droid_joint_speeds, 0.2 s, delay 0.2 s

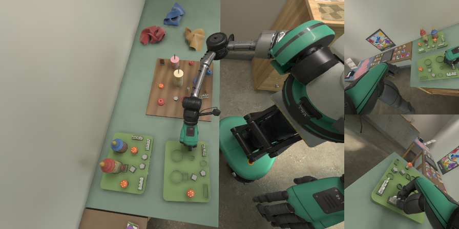R joints 67 50 -65 103 82 -52 -17, 529 -89 51, 2 9 -100, 48 87 8, 0, tips 15 39 125, 24 52 126, 6 54 125, -10 43 56, -22 41 51. L joints 100 47 -45 123 75 -115 62, 438 153 361, 0 0 -100, -100 0 0, 96, tips 15 12 123, 21 -106 124, 4 -106 125, -13 -107 122, -28 -104 102. Torso joints 186. Base. Camera 655 30 797, -12 -37 -92, -92 39 -3

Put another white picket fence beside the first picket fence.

[-0.01, -0.01, 0.00, -0.02, 0.00, 0.01, -0.01, 1.00, -0.017, -0.082, 0.027, 0.014, 0.043, 0.019, 0.002, 0.026, 0.015, 0.000, 0.000, 0.000, 0.000, 0.000, 0.000, 0.00, 0.00, 0.00, 0.00, 0.00, 0.00, 0.00, 0.00, 0.000, 0.000, 0.000, 0.000, 0.000, 0.000, 0.000, 0.000, 0.000, 0.000, 0.000, 0.000, 0.000, 0.000, 0.000, 0.000, 0.000, 0.000, 0.00]
